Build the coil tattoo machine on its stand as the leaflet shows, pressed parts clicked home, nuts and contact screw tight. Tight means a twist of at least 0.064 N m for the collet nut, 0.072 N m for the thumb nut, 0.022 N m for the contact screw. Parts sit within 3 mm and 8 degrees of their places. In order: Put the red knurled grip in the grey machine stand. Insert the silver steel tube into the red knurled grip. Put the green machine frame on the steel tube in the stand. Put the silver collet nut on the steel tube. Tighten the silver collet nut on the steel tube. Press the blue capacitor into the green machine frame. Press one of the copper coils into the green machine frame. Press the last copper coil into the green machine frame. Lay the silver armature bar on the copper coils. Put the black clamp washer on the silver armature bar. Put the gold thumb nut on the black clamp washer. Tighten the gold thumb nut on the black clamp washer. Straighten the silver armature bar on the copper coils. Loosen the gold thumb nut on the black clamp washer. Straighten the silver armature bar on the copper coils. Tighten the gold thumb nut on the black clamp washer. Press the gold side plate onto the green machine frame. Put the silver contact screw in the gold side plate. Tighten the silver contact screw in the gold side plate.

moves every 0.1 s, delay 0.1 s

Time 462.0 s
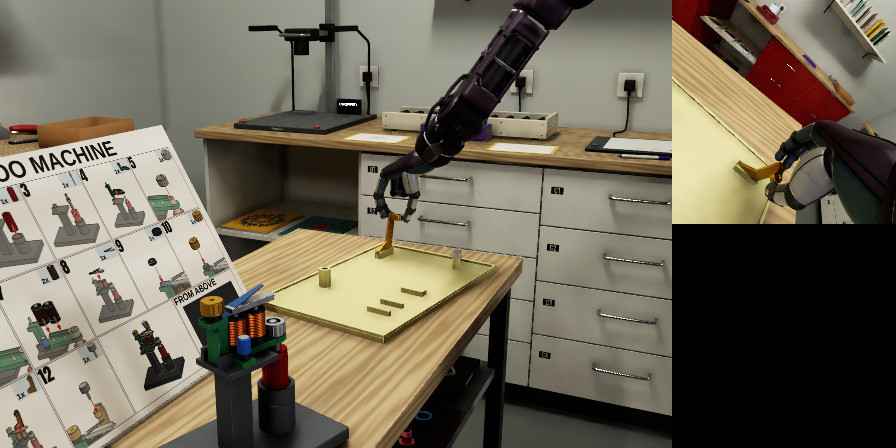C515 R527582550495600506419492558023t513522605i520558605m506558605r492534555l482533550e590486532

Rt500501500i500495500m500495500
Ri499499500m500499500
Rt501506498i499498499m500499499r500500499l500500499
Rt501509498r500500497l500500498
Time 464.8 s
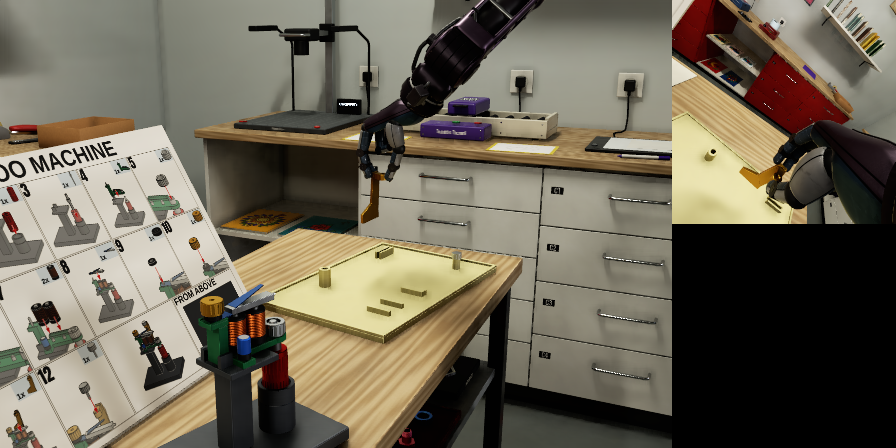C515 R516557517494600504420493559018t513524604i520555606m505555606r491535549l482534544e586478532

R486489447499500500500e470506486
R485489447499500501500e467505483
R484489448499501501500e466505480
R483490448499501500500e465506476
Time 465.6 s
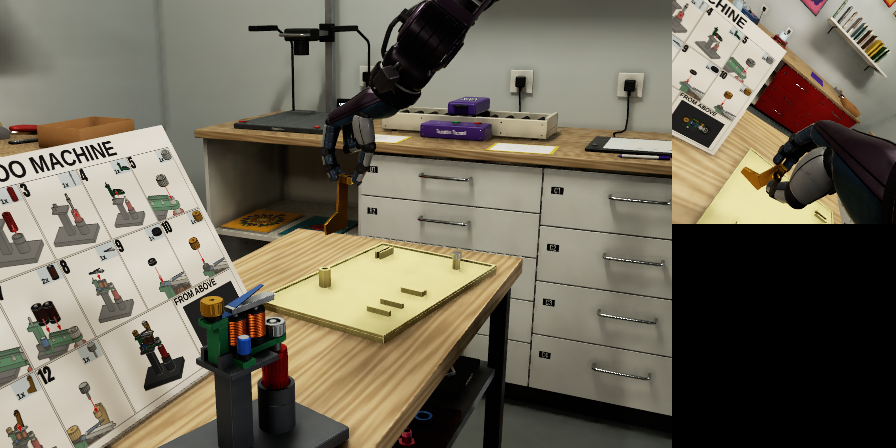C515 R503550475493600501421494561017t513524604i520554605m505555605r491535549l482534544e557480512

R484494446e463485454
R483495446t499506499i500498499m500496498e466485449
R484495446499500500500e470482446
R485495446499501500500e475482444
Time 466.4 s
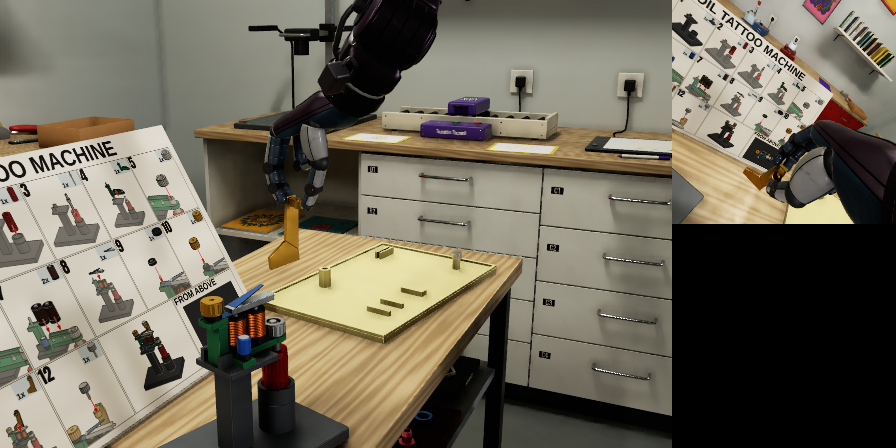C515 R488547431492600498423495563017t512524604i520553605m505555605r491535549l482534544e536473470

R487505448499500501500e500515449
R489507450499500501500e504517450
R491509460499500501500e506520459
R494511475499500501500e507521473
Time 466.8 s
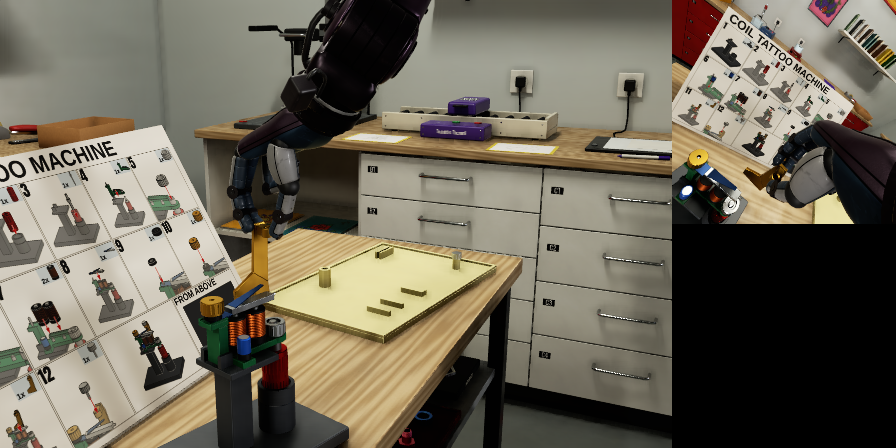C515 R482549411492600497423496564017t512524604i520553605m505555605r491535549l482534544e537479450

R497508489e505515487
hold
hold
hold
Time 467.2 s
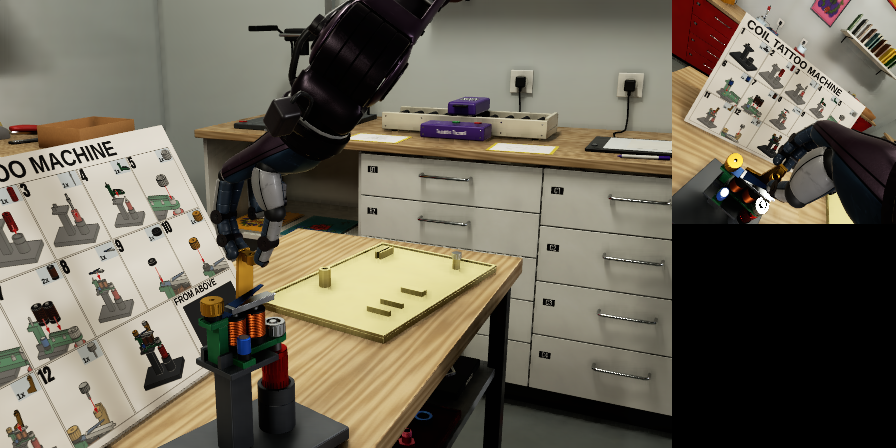C515 R481552407492600497423496564017t512525604i520553605m505555605r491535549l482534544e538483447

hold
R501500499500494502500
R502500500499488503500
R502500501500490502500
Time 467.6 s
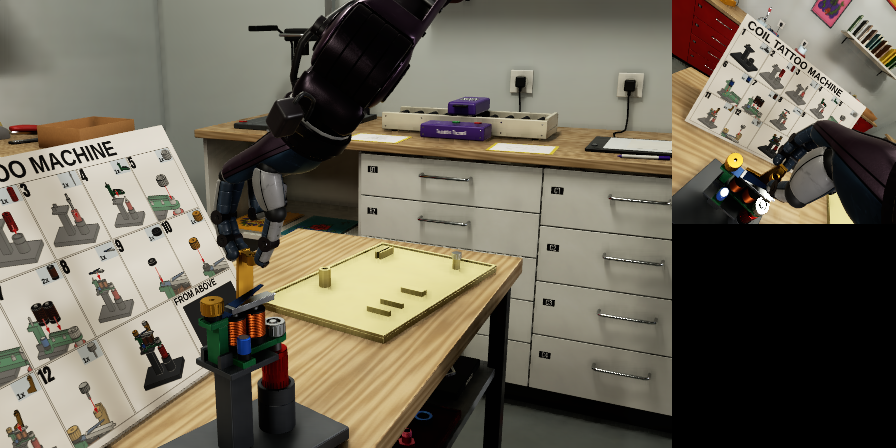C515 R481552406490599496420494560017t512525604i520553605m505555605r491535549l482534544e538483450

R501500501501496500500
R501501499
R501503498
R500502498
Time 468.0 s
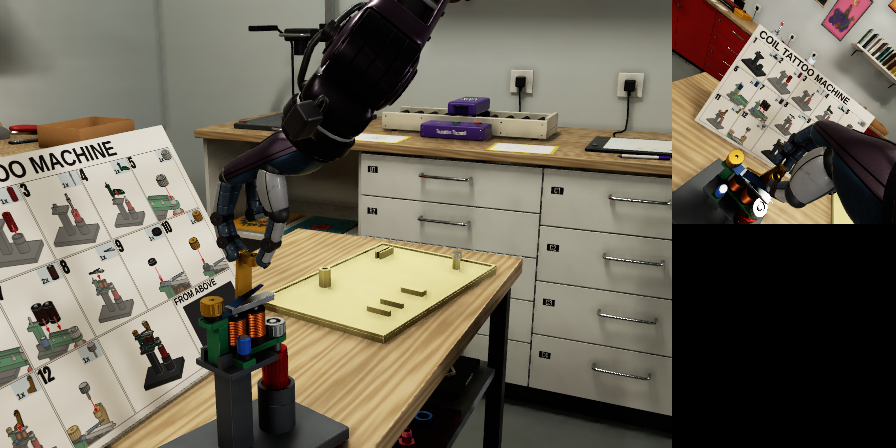C515 R481553407490599496416494554017t512525604i520553605m505555605r491535549l482534544e538483450

R500501499
R501502502497500502500
R504503505495500505500
R504502504496500504500
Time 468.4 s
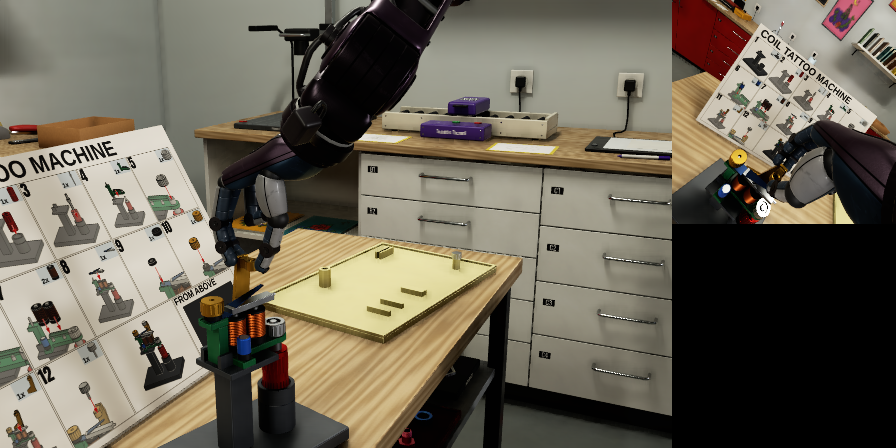C515 R481554407488599494416494555017t512525604i520553605m505555605r491535549l482534544e538484453

hold
R501500499
hold
hold
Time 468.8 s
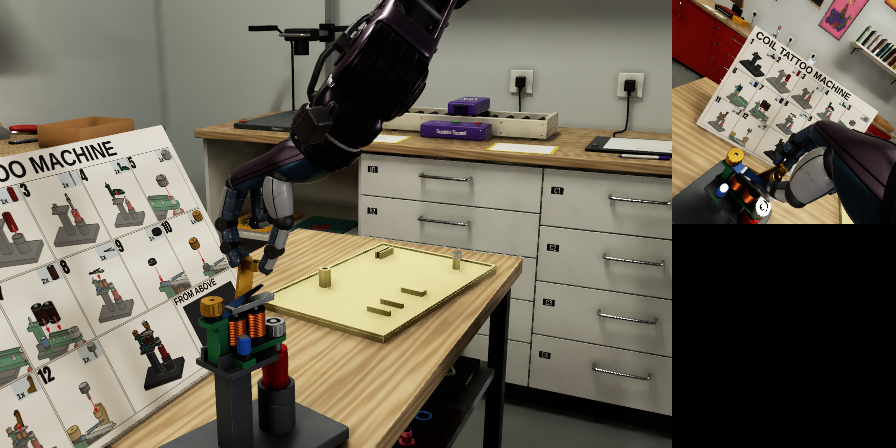C515 R481554408486599491417493555017t512525604i520553605m505555605r491535549l482534544e538484454

R501497500
R501495500t498506498i499500500
R500494497505497497500
R500495495510494495500
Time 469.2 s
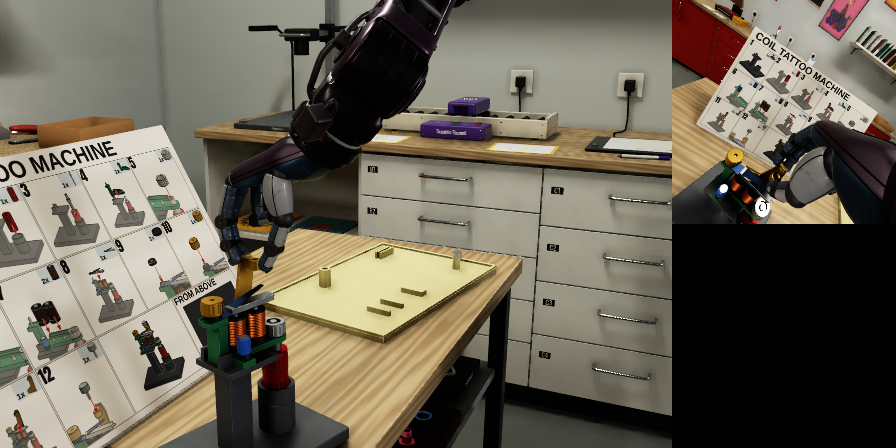C515 R481553408486599492416493554017t512525604i520553605m505555605r491535549l482534544e538483453

R500497494509495496500
R501500496505498497500
R501503498
R501504499
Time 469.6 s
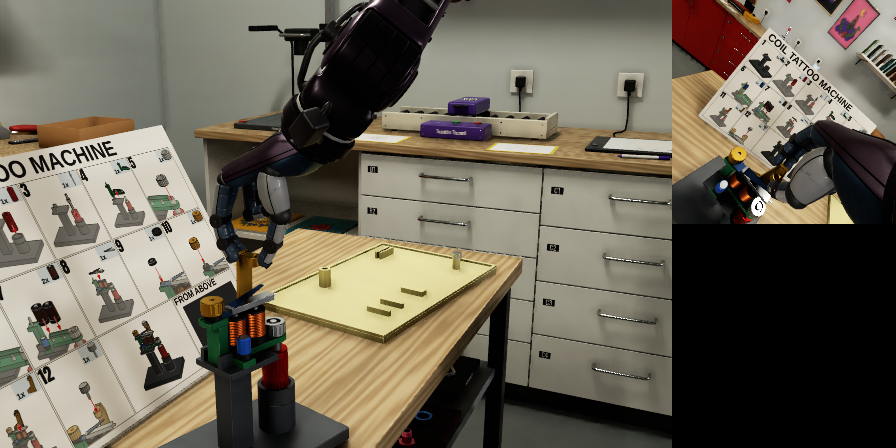C515 R481553406492600501413493549017t511525604i519553605m505555605r491535549l482534544e538483449

R500503498
R500501498500500501500
R502502500497500503500t500505499i500499500m500495498
R504503503495500505500
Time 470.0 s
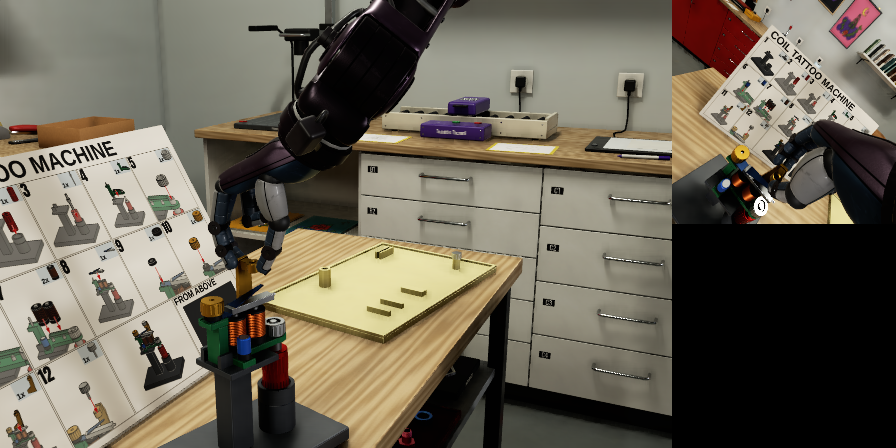C515 R481554406492600501413492549017t511525604i519553605m505555605r491535549l482534544e538484449

R504503503496500504500
R502502502
hold
hold
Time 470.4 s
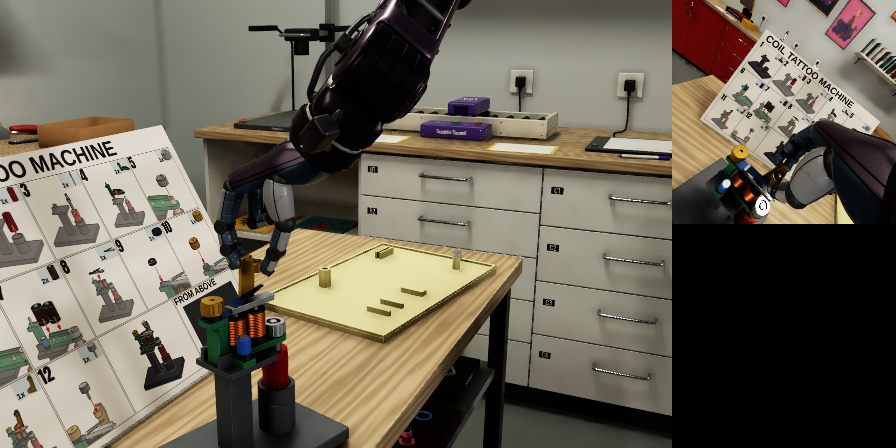C515 R482554407487599496414491549017t511524604i520553605m505554604r491535549l482534544e538484452

R501500499
R501499500
R500498499
R499498498
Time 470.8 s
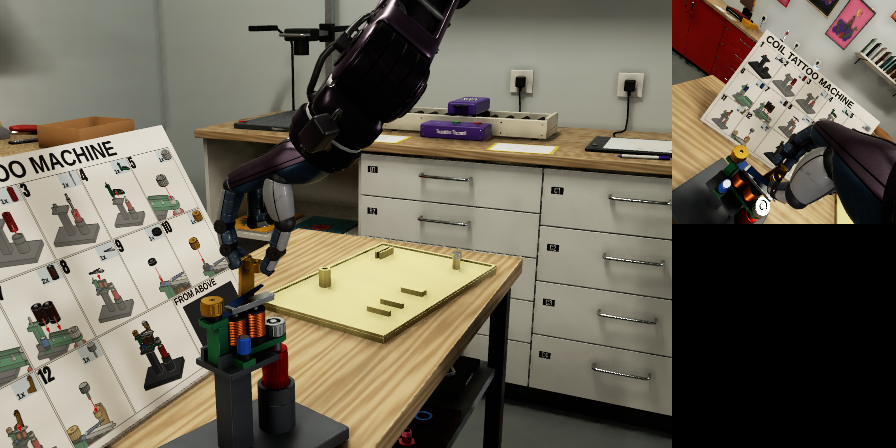C515 R481554407487599496414491549017t511524604i520553605m505555604r491535549l482534544e538484452

R499499497
R499500497
hold
Rt501506499m500496499
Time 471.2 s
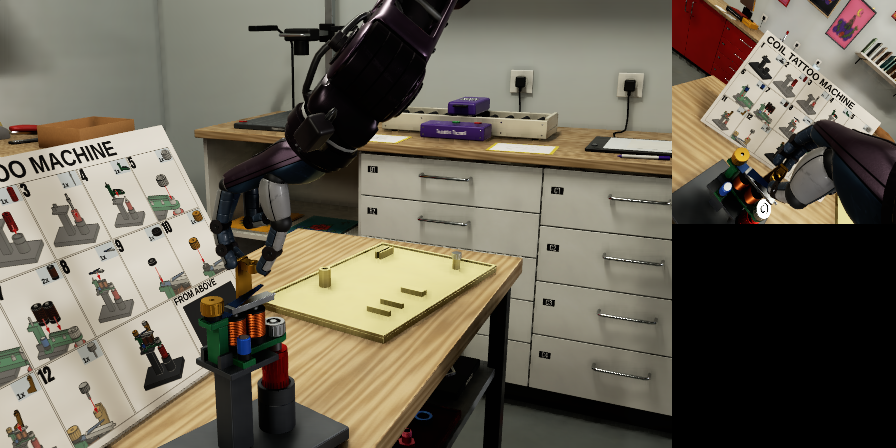C515 R481554406488599496414491549017t511524604i520553605m505555605r491535549l482534544e538484451

R501499499
hold
hold
R501498499t501507498i500498499m500495498
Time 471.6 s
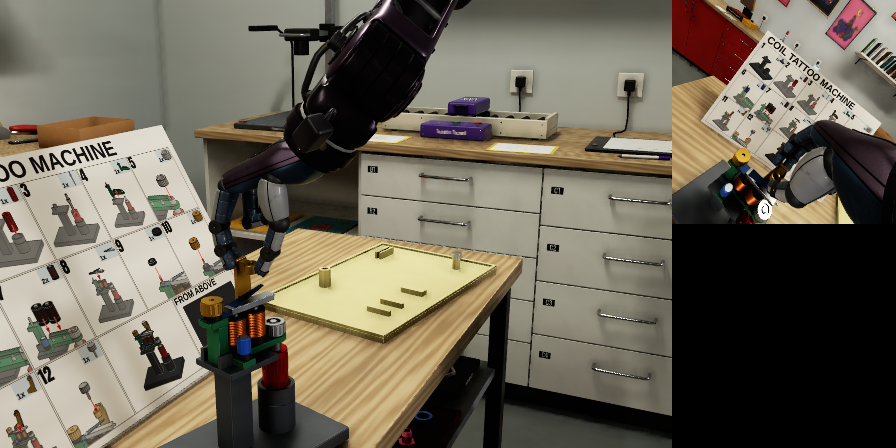C515 R481554406488599496414491549017t512525604i520553605m505555605r491535549l482534544e538484451

R501497499t501508498r500501499l500501499
Ri500497499m500494498
R500499498t500508498r500501498
R499499496
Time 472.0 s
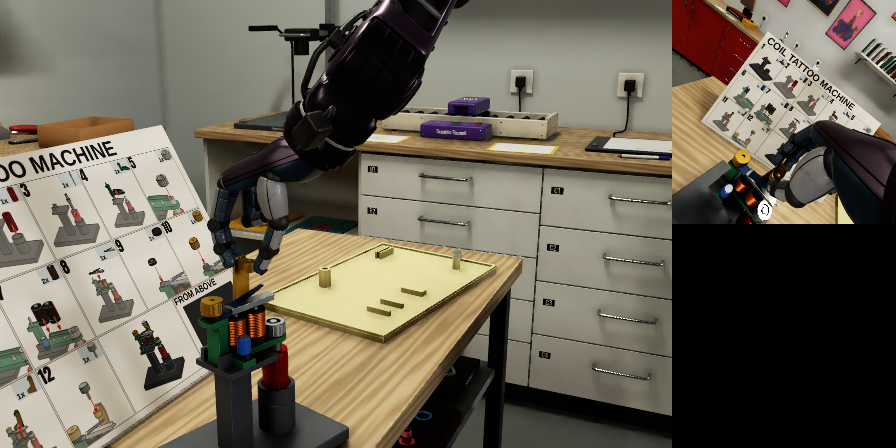C515 R480553406488599496414491549016t513525604i520553605m505555605r491536548l481535544e538484450

R498500495
hold
hold
hold
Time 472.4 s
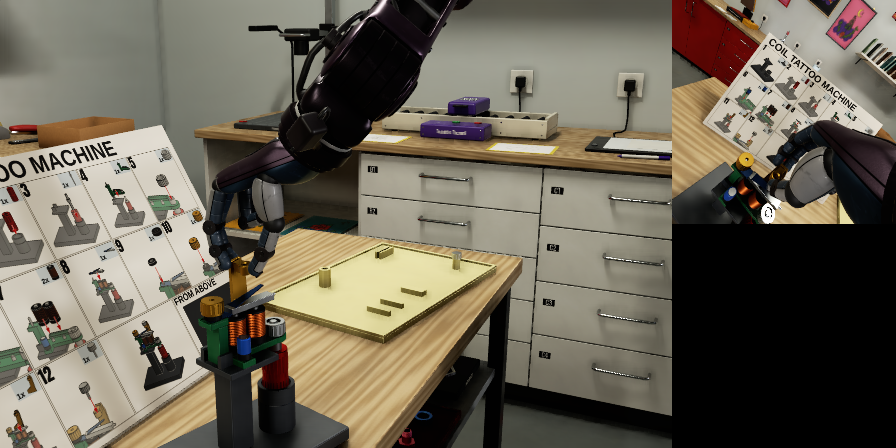C515 R480554404488599496414491549016t512525604i520552605m505555605r491536547l481535543e538484449

R500501500
R500502500
R502503500
R504503501
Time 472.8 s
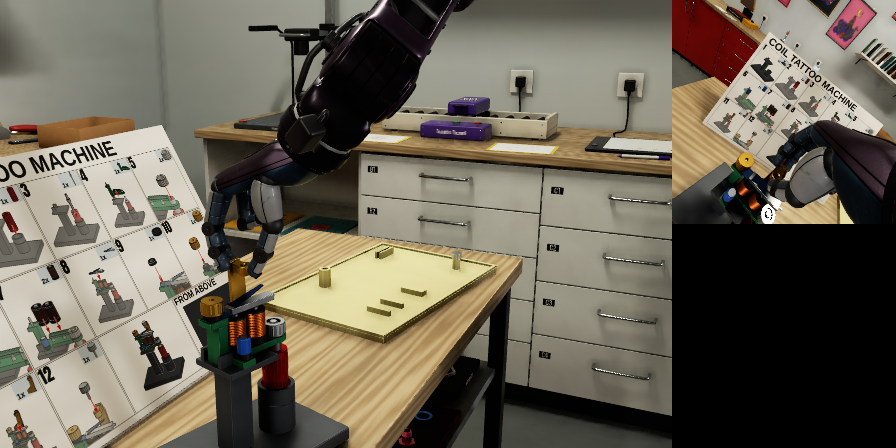C515 R479554405488599496414491549016t512525604i520552605m505555605r491536547l481535543e539485449

R504503502
R504502502
R504502502
R503503503
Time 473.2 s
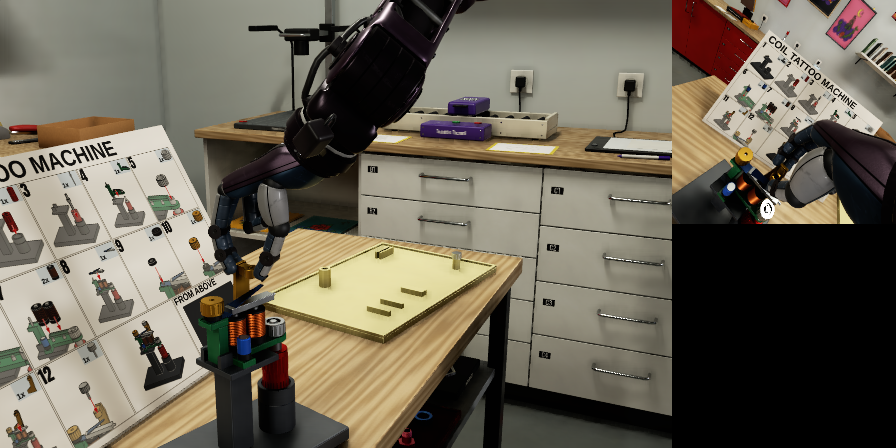C515 R481555406487599496413491549015t512525604i520552604m505555605r491536547l481535543e538485450

R503503504
R504502504
hold
hold
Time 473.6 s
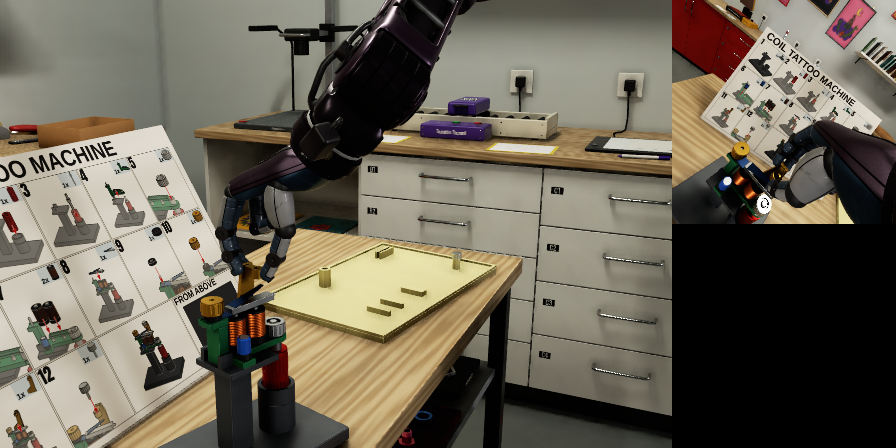C515 R482556407487599496414491549015t512525604i520552604m505555605r491536547l481535543e538485452

hold
R501501499t500506498i499500500m500495498
Rt500502499i499500500m500498499
Rt500499500i500501500m500501500
Rt500497500i501503500m500503500
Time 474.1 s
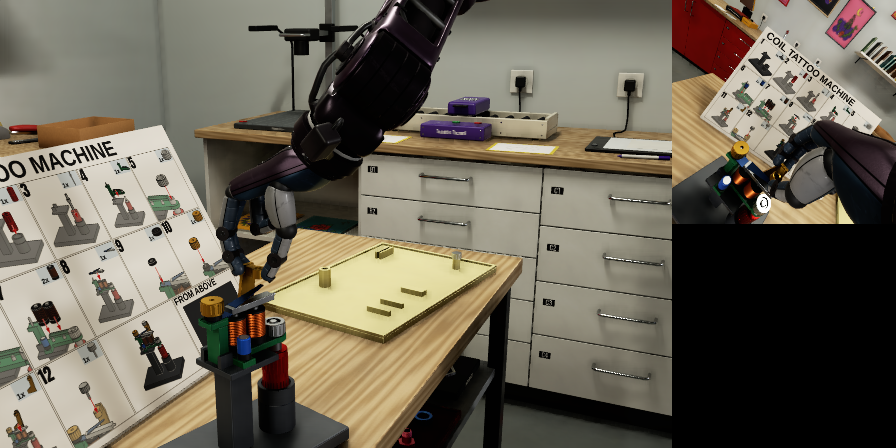C515 R482556407487599496414491549017t512524604i520552604m505555605r491536547l481535543e538485452

Rt500495500i501505500m500505500
Rt500492500i500509500m500507500r500498502l500500502
Rt501494500i500508500m500505500r500499502l501498504
Ri499505500m500502500r500498505l500499503
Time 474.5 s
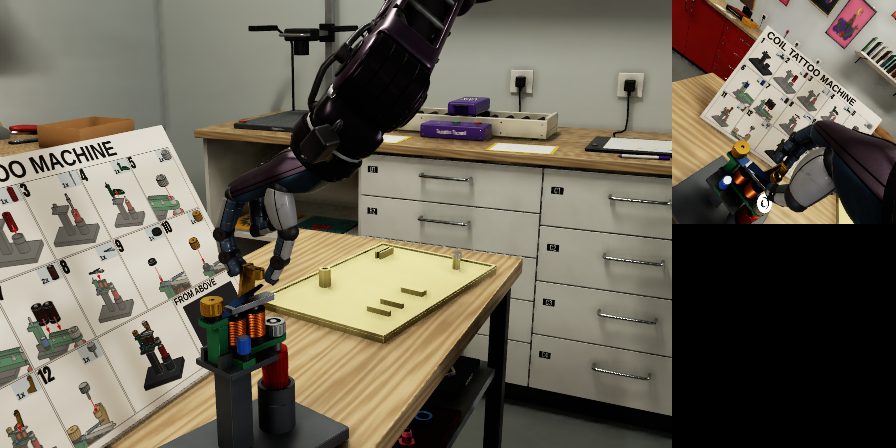C515 R482556407488599496414491549029t512518604i520559604m505561605r492535548l481535544e538485452

Ri500501501r500499503l501498503
Ri500500501l501499502
Rr500500502l501499502
hold
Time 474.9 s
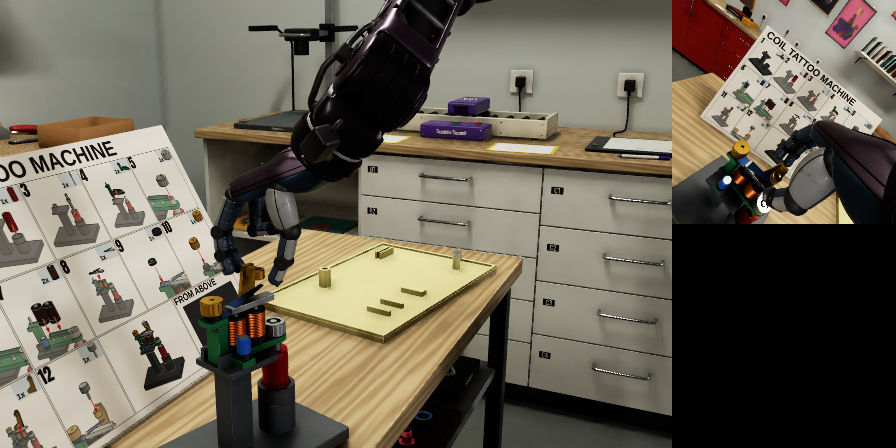C515 R482556407488599496414491549033t513516604i520562605m505562605r492534553l482533549e538485452

Rl500500501
Rr500500502l500500501
R501494499l500500501
R500485499r500500502
R497482502
R491486506
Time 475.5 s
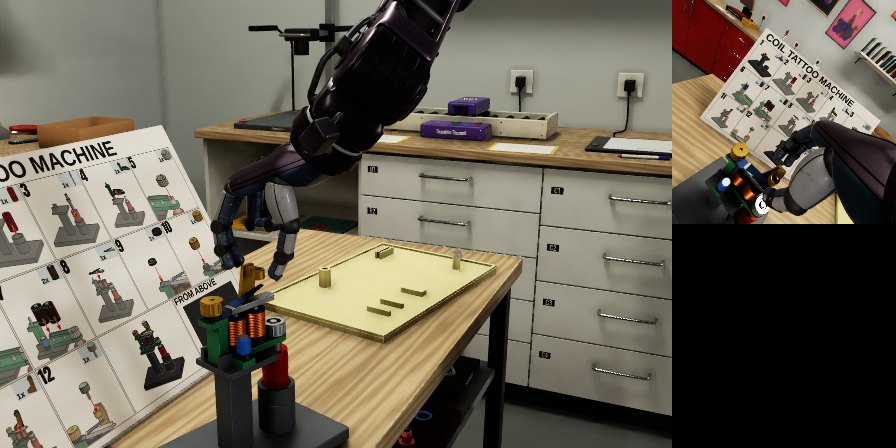C515 R481553407487599496414491549033t513516604i520562605m505562605r492534555l482533550e537483453

R487494509
R483498511
R486502509
R493506505
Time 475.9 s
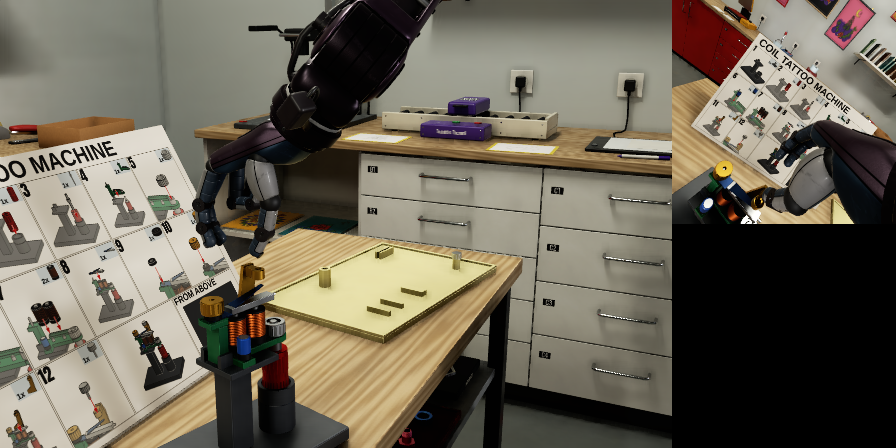C515 R475550411488599496414491549033t513516604i520562605m505562605r492534555l482533550e537483454

R499507501
R501506499
R502504499
hold
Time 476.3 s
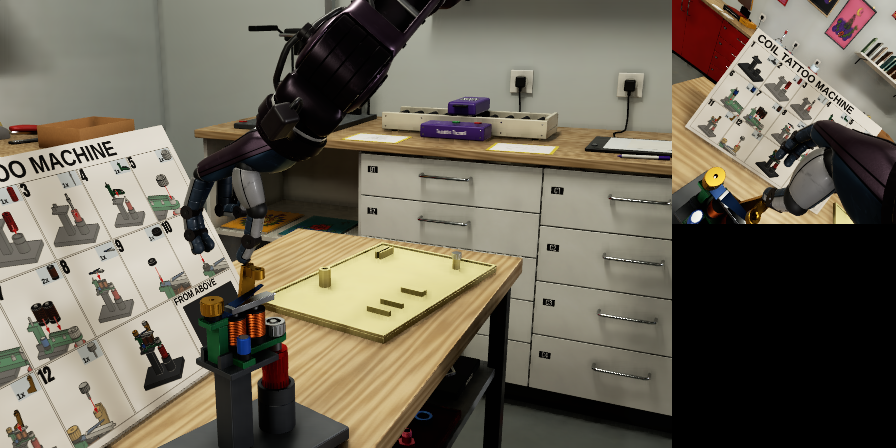C515 R474553412488599496414491549033t513517604i520562605m505562605r492534555l482533550e538484454

R501503499t500500501
hold
hold
R502496501i500499500
R504490504t500505500i499496500m500498500r500500499
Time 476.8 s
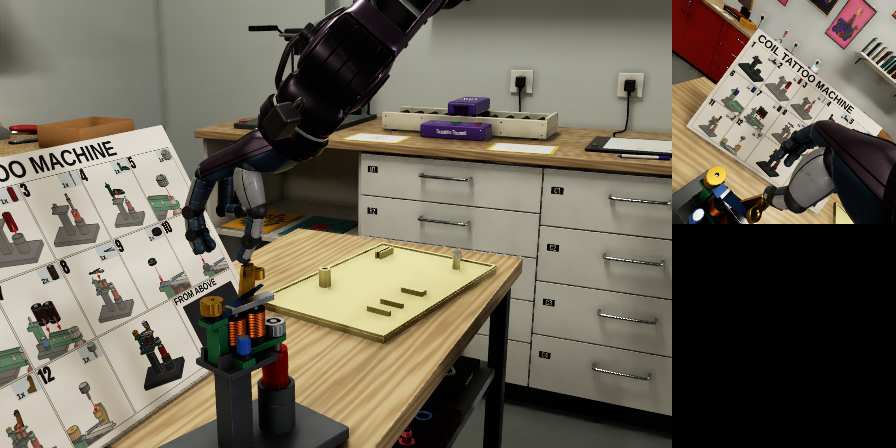C515 R475552412488599496413491549032t513518605i520562605m505562605r492534555l482533550e538484454

R507486509t500501500i500499500m500499500r500499500
R512489515r500500501
R518494525t500498500r500500501
R522499535500499499500e500485540
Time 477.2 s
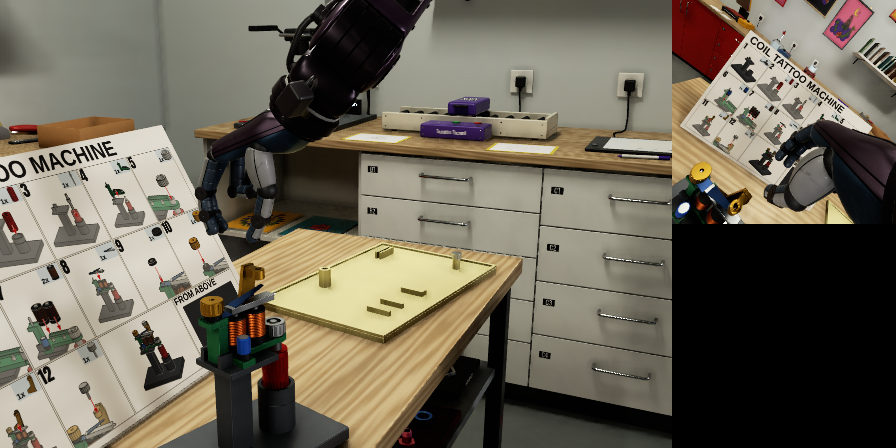C515 R479548418487599496414491549029t513519605i520561605m505561605r492534556l482533550e537480464

R526504543501499498500e502482542
R529507546501499498500e506487545
R532509548501499498500e510494547
R532510549501499498500e514496548
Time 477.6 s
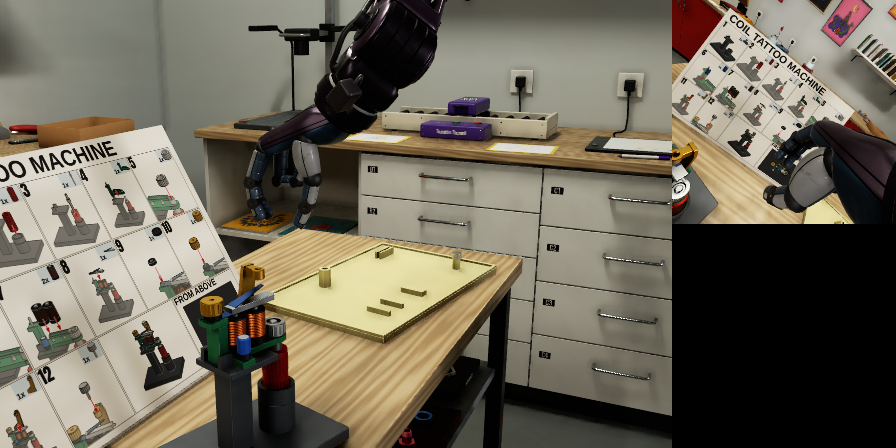C515 R490551436489599497413492548030t513518605i520561605m505561605r492534556l482533550e539475482

R530510550501499498500e517497546
R529511549501499498500e521501545
R530512548501499498500e525505545
R530514546501499498500e527506542
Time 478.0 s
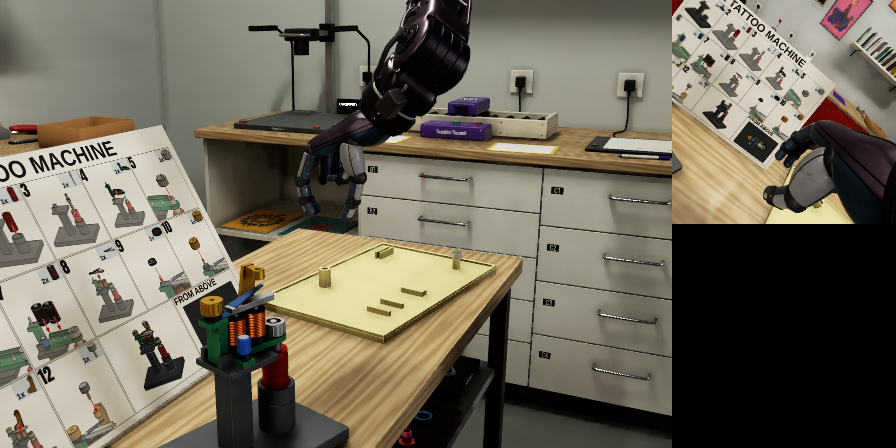C515 R502555457491600497412493546030t513518605i520561605m505561605r492534556l482533550e548476501

R529515545501499498500e529505539
R529515544e530504536
R529514544501499499500e538508538
R530512545501499498500e543509538
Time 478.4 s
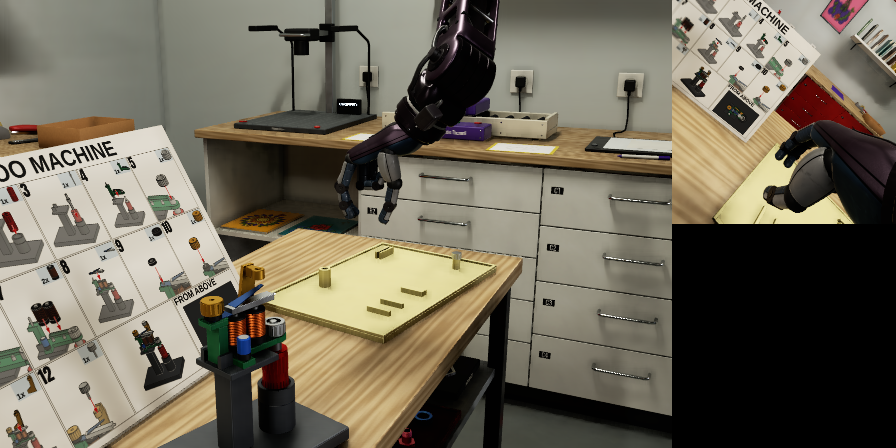C515 R514562475493600498411495545030t513518605i520561605m505561605r492534556l482533550e560478516

R531512546501499498500e547507535
R531514546e546505530
R530515546501499499500
R530517545
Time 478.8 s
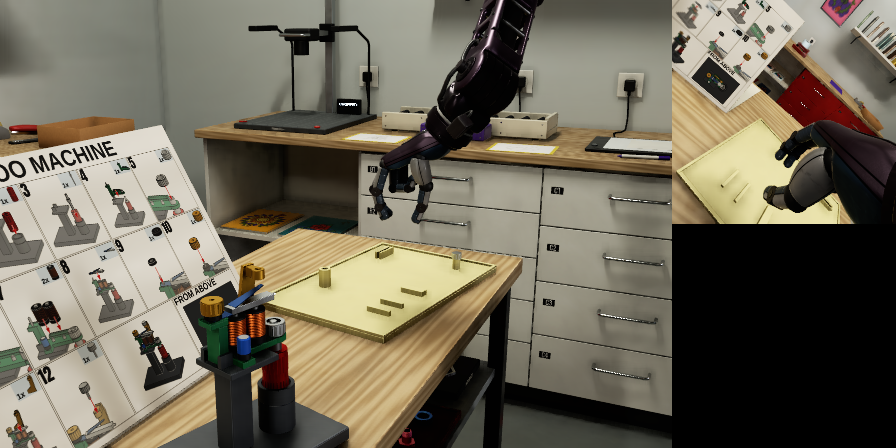C515 R526567494495600499410496544030t513518605i520561605m505561605r492534556l482533550e579480528

R529518545501499499500
R529519546501499499500
R528518546501499498500
R528518544
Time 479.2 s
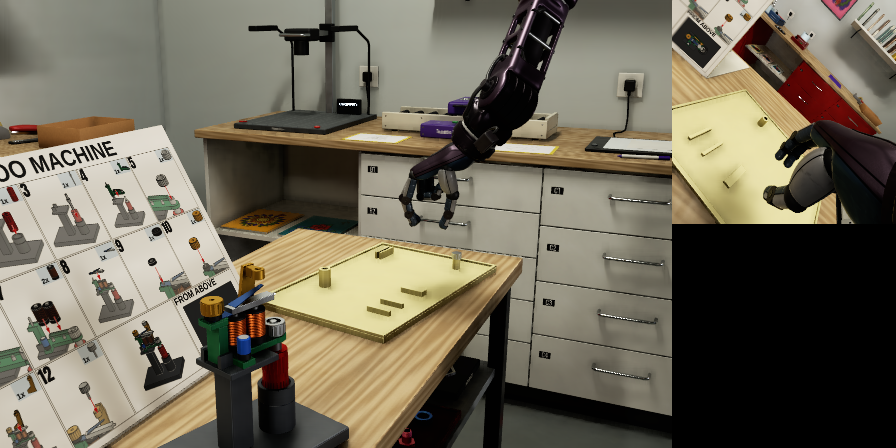C515 R538575513497600500409497542030t513518605i520561605m505561605r492534556l482533550e592479534

R528518542501499499500
R527519539501499499500
R521518530500499499500
R514516521
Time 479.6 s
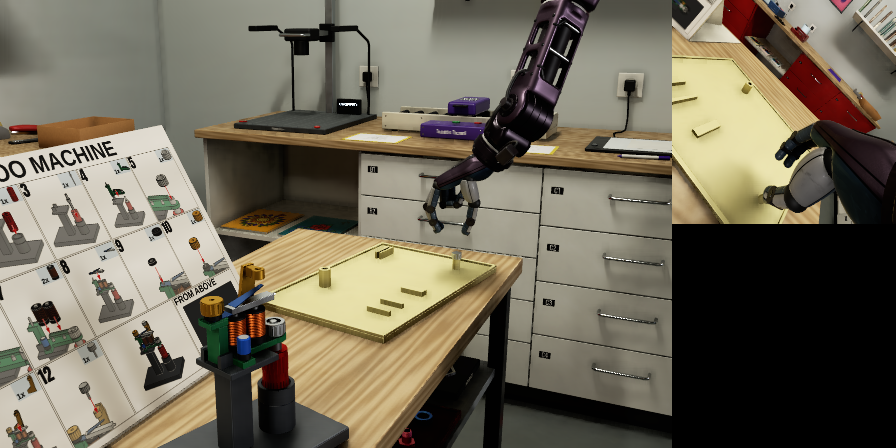C515 R549583529499600501409499541030t513518605i520561605m505561605r492534556l482533550e598479535

R507509510
hold
hold
hold
hold
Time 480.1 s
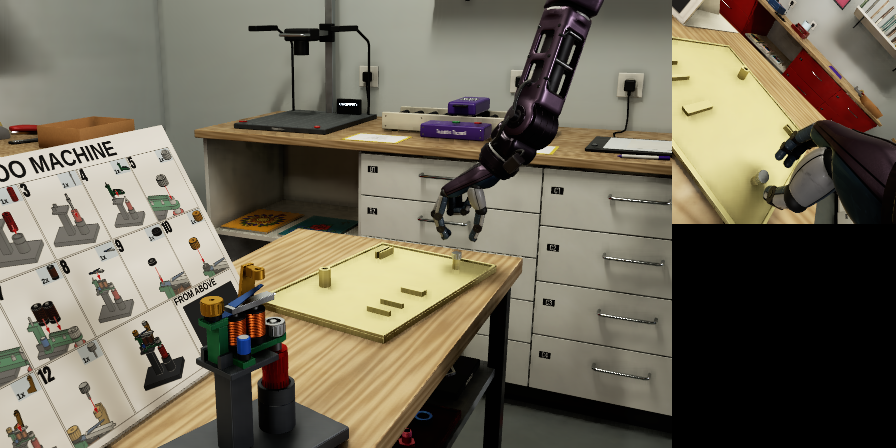C515 R551585532499600500409499541030t513518605i520561605m505561605r492534556l482533550e598480535

R499500499
R498500499
hold
R498499498
hold
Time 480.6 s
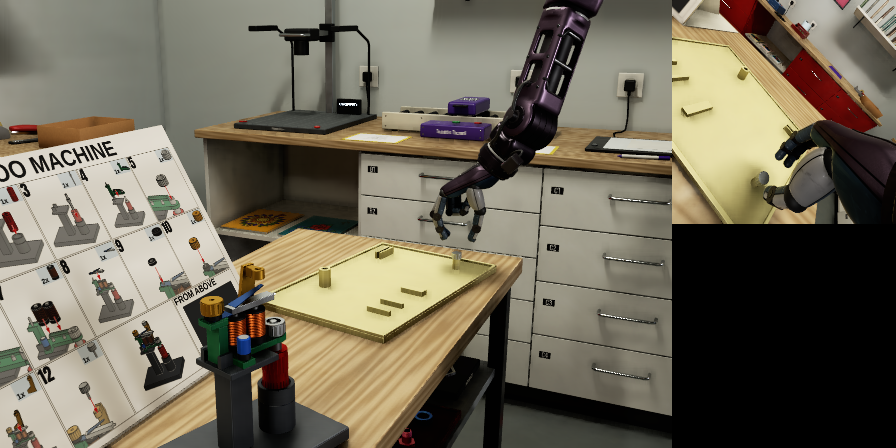C515 R550585532499600500409499541030t513518605i520561605m505561605r492534556l482533550e598480535

hold
hold
R500505498
R499512497
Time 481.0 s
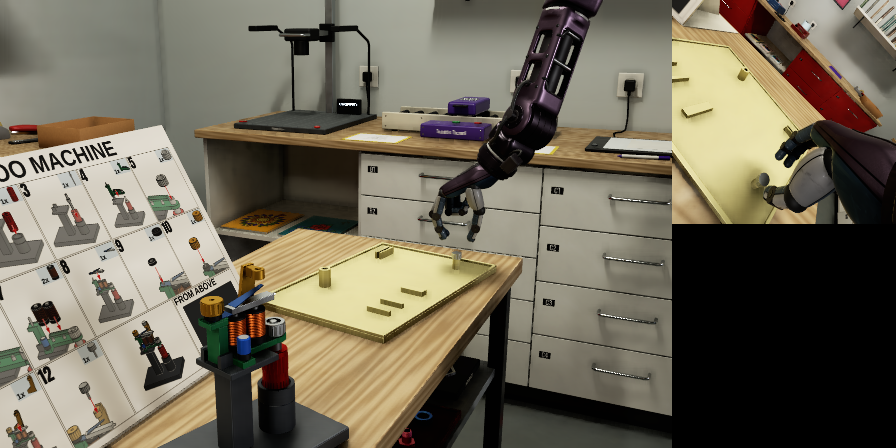C515 R550585531499600500409499541030t513518605i520561605m505561605r492534556l482533550e597481535

R499515497501500500500
R499514498
R500511499
R500508499
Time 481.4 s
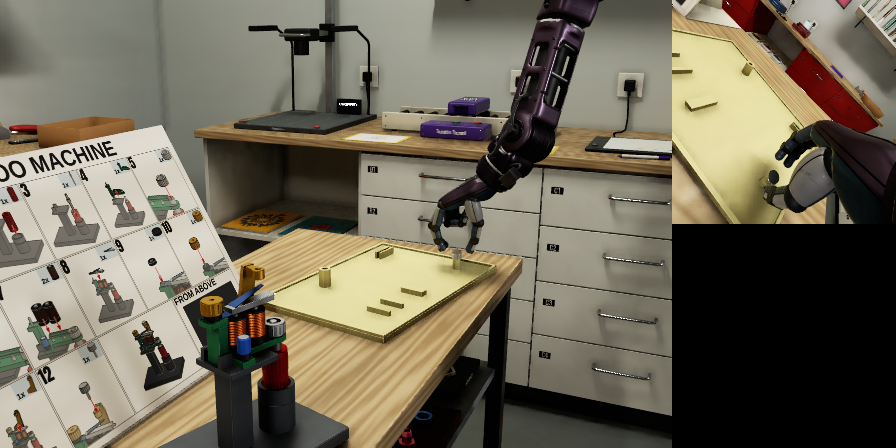C515 R550591531499600501409499541030t513518605i520561605m505561605r492534556l482533550e594485533

hold
R500501499
hold
Rt500511500i500488500m500489500
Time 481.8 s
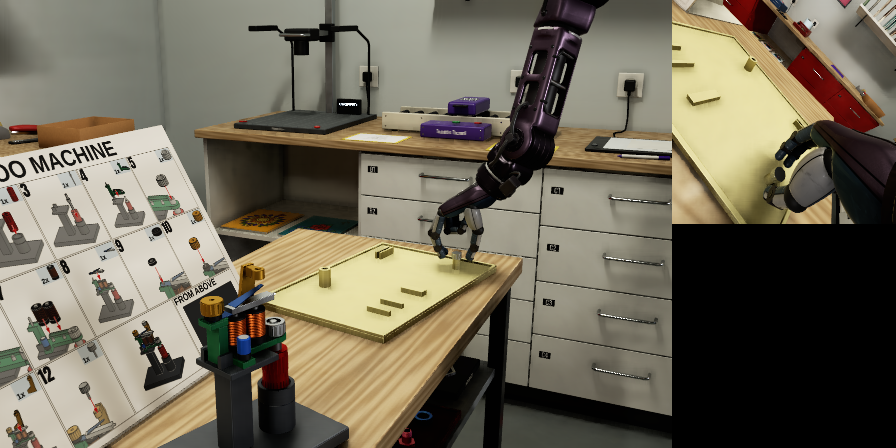C515 R550593531499600501409498541030t513518605i520561605m505561605r492534556l482533550e593486532

hold
Rt500504500i500496500m500497500
Rt500507498i499497499m500498499r500500499l500500499
Rt501511496i499496498m500496498r500500497l500500498
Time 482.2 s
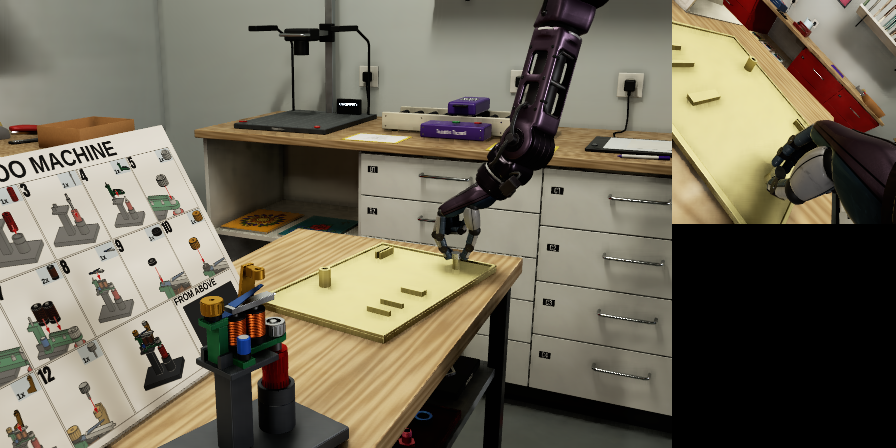C515 R550593531499600501409498541014t513526605i520552605m505554605r492534556l482533550e593486532

Rt501514496i499493498m500493498l501500498
Rt501511497l501500498
Rr500500498l501501498
R499498499r500500498
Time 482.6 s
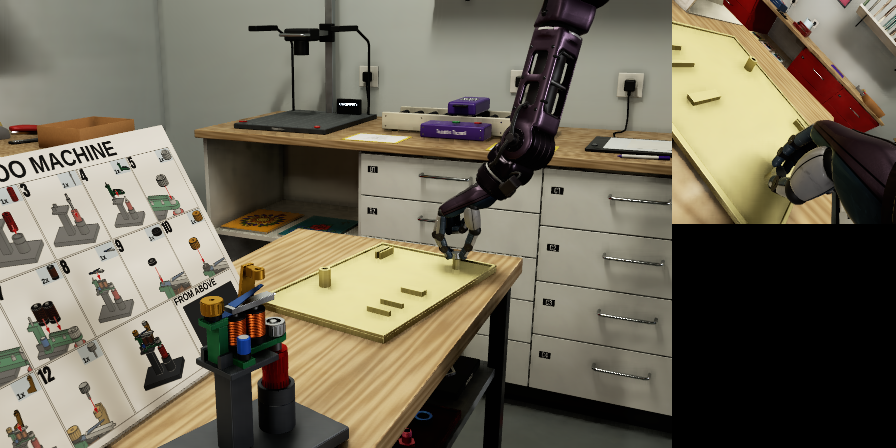C515 R550593531499600501409498541009t513529604i520550605m505551605r492534553l483533547e593486532

R499496499r500500498l500500498
R499493499m500496498r500500498l500500498
R499490499
R499488499r500500498l500500498
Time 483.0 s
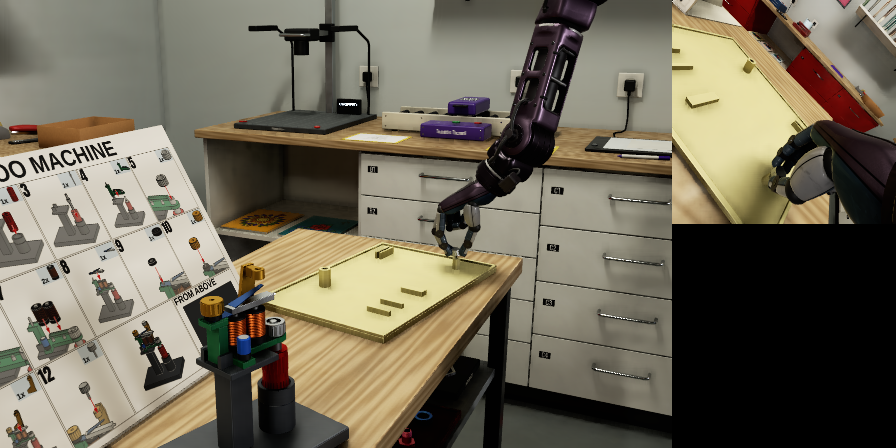C515 R550590531499600501409498541009t513529604i520550605m505551605r492534550l482533545e594484533

R500487499
R500489498
Rr500501498l500501499
hold
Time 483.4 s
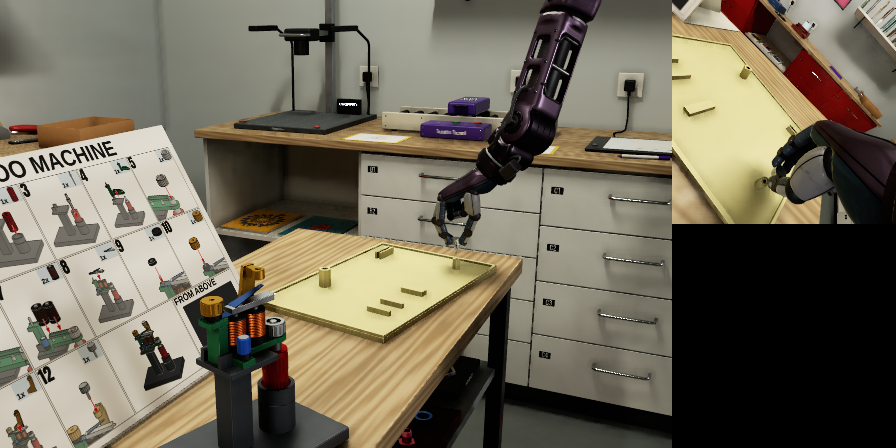C515 R550587531499600501409498541008t513529604i520550605m505552605r492534549l482533544e597482534

hold
R495491490500498500500
R490483480500496500500
R485478468500493500500
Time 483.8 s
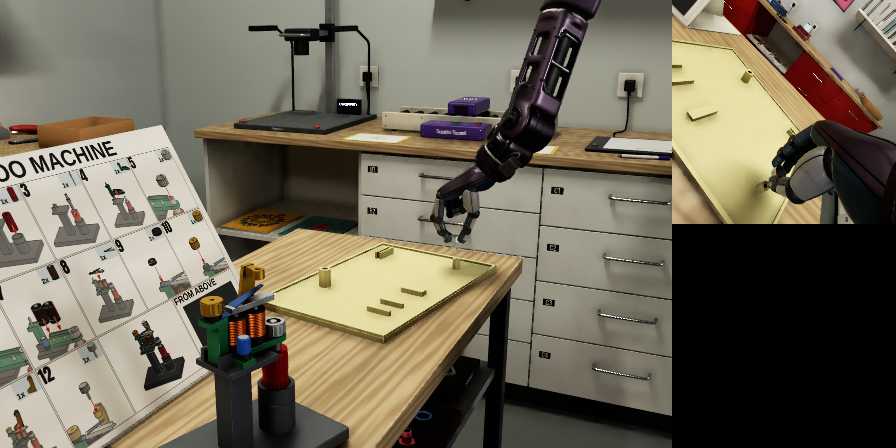C515 R548583527499600501408498538008t513530604i520550605m505552605r492534547l482534543e597480535

R482478459500490500500r500501499l500501500
R479480453500488500500
R477481451500488500500
R476481451500488500500
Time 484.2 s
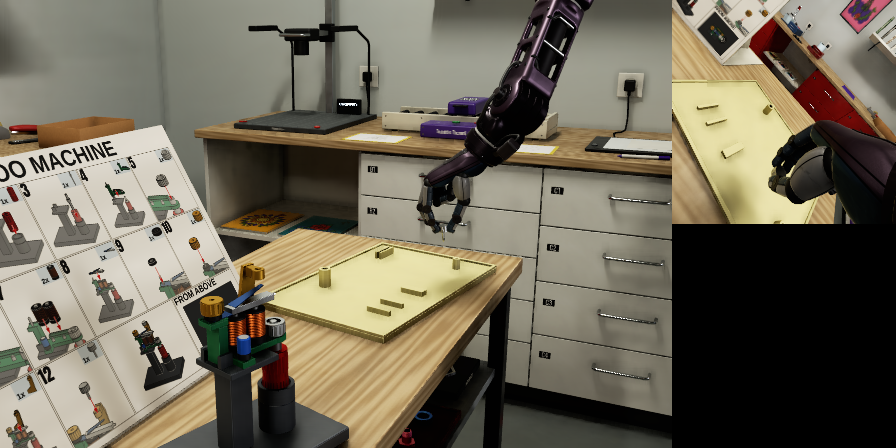C515 R540575510499600501403498524008t513530604i520550605m505552605r492535547l482535543e594479534

R475481451500488500500
R476482451500488500500
R476482450500488500500
R475482450500488500500e468500486
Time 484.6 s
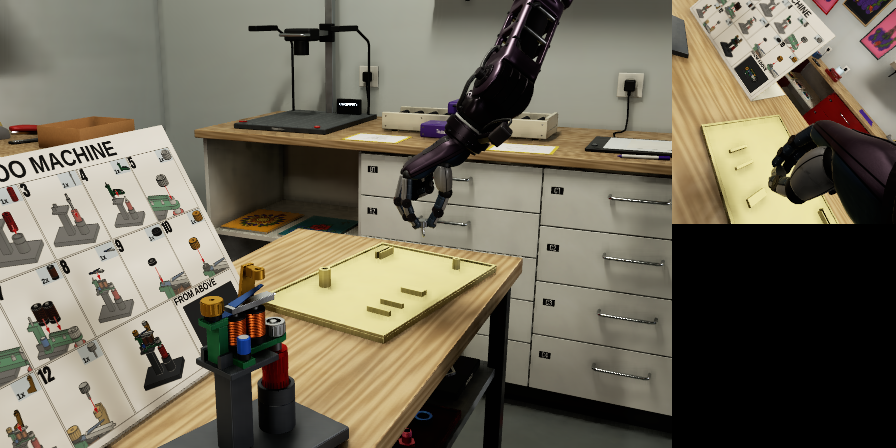C515 R529568490498600501400498507008t513530604i520550605m505552605r492535547l482535543e585481531

R474482451500488500500e465498483
R473482452500488500500e465497481
R473481453500488500500e466496479
R474481454500489500500e466495477
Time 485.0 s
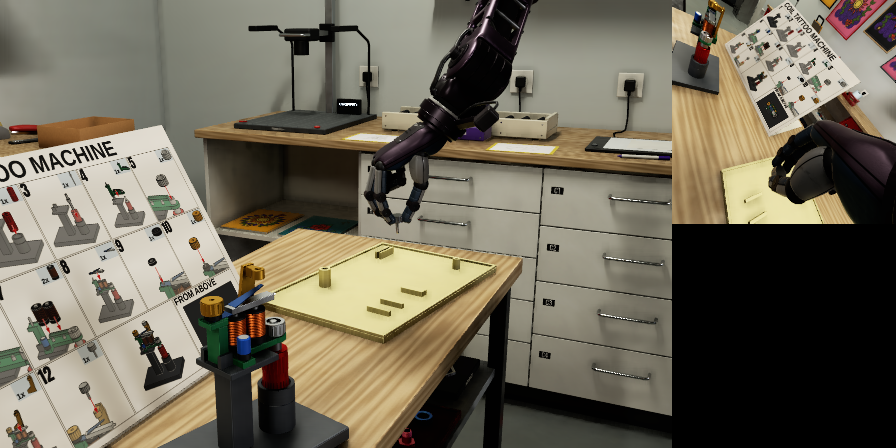C515 R518560471498600501400499490008t513530604i520550605m505552605r492535547l482535543e570479523

R474483455500489501500e467494475
R475484454500488501500
R475483452500488501500
R475484451500488500500
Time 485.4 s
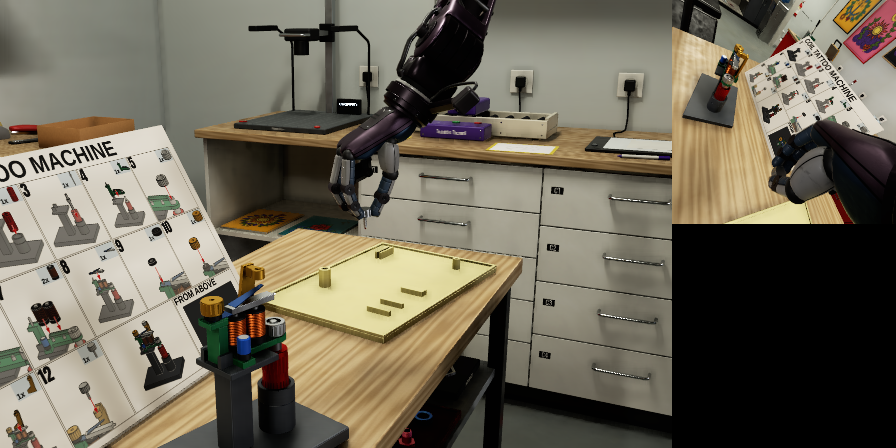C515 R508554452498600501403498474008t513530604i520550605m505552605r492535547l482535543e556477512

R475484451500488500500
R475485451500488501500e472487461
R475486451500489501500e475487460
R475487450500488501500e477489457
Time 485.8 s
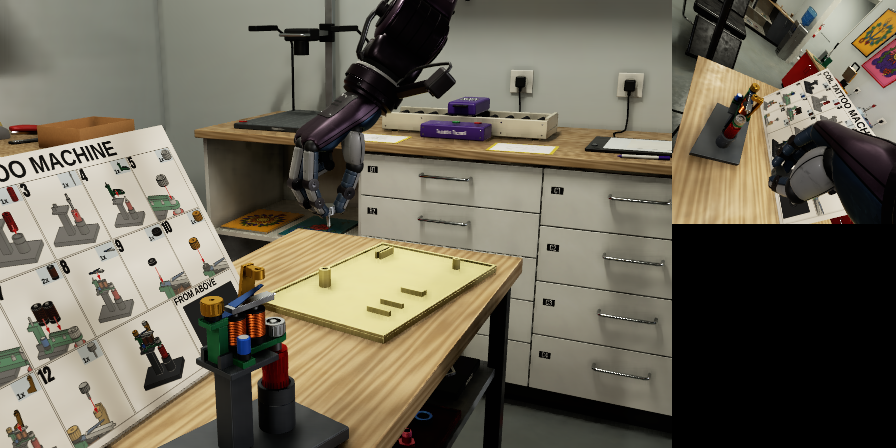C515 R497548433497600501409498459008t513530604i520550605m505552605r492535547l482535543e545472497

R476490449500488500500
R477495451500489501500
R479500454500490501500
R485506465500492501500
